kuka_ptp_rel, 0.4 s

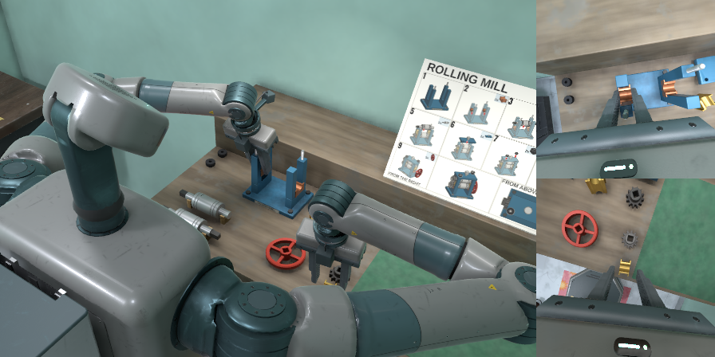R joints 77 45 -83 140 -108 95 84, 449 -176 79, 17 3 -98, 16 -99 0, 51. L joints 79 35 -82 104 -116 86 68, 686 158 82, 33 0 -94, -1 -100 0, 27. Torso joints 703. Base. Camera -285 -491 1008, 65 42 -64, 55 -84 1

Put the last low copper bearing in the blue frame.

L: PTP_REL {A1 -0.95, A2 -0.21, A3 -0.31, A4 -0.26, A5 -0.98, A6 -0.63, A7 0.16}
L: GRIP(0.0)
